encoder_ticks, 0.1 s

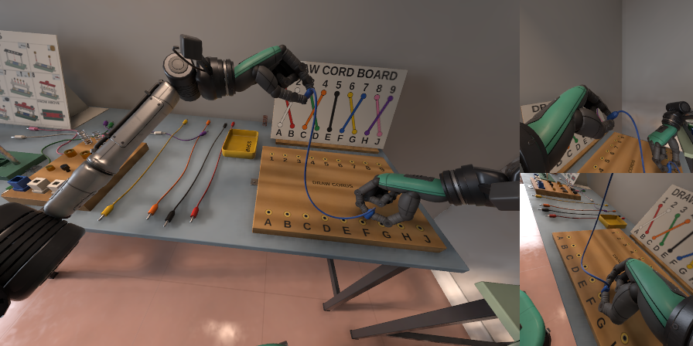R joints -23 52 54 136 95 -77 -1, 376 -308 848, -9 30 -95, 92 39 4, 2, tips 17 33 107, 19 56 110, 6 45 63, -10 43 56, -22 42 51. L joints 81 11 -47 80 116 -47 -15, 538 -175 1052, -36 -81 -47, -46 59 -66, 1, tips 15 -36 124, 16 -58 125, 7 -45 62, -10 -42 56, -22 -41 51. Torso joints 128. Base. Camera 215 -18 1164, 71 -18 -69, -19 -98 6
1786,2643,2657,3591,3128,1176,2034,2,17,33,107,19,56,110,6,45,63,-10,43,56,-22,42,51,2971,2170,1519,2958,3372,1508,1876,1,15,-36,124,16,-58,125,7,-45,62,-10,-42,56,-22,-41,51,128,0,0,2048

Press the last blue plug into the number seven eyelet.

1782,2639,2652,3592,3121,1180,2030,0,17,40,103,21,41,99,6,45,63,-11,42,56,-21,42,51,2971,2170,1519,2958,3372,1508,1876,1,17,-47,120,18,-47,122,7,-45,62,-10,-42,56,-21,-41,51,128,0,0,2048
